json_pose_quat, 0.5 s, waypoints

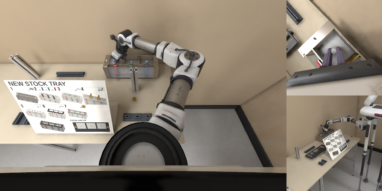R 859 186 98, 25 42 -87, 86 -52 -1, 15. Base. Head 0 57. Camera 240 0 613, 54 0 -84, 0 -100 0
{"arm": {"position": [0.859, 0.186, 0.098], "rotation": [0.127, -0.842, -0.475, -0.221], "gripper": 0.015}, "base": [0.000, 0.000, 0.000], "head": [0.000, 1.001]}

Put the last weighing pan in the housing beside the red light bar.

{"arm": {"position": [0.859, 0.186, 0.082], "rotation": [0.123, -0.843, -0.476, -0.219], "gripper": 0.000}, "base": [0.000, -0.001, 0.000]}
